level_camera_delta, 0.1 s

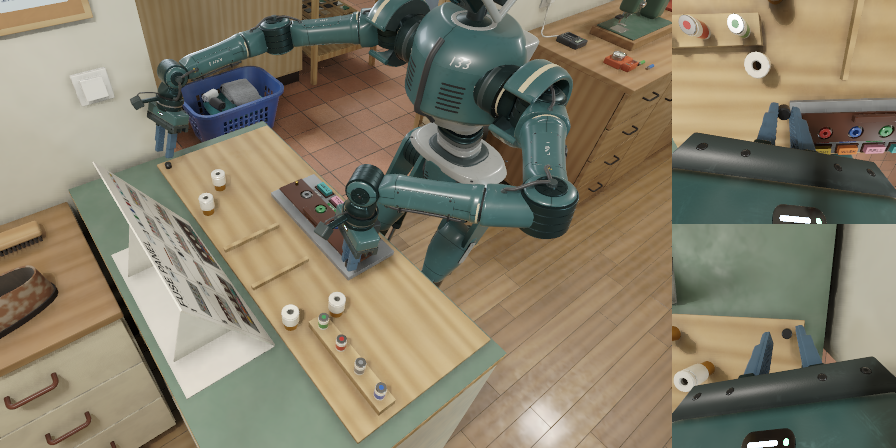R -425 803 1015, -22 93 -28, -78 0 62, 33. L 68 764 619, -7 100 -3, -37 0 93, 17. Base. Camera 873, 4 73 69, 100 -5 0

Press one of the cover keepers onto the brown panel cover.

R500500500 L524503549501500500483 B500500500
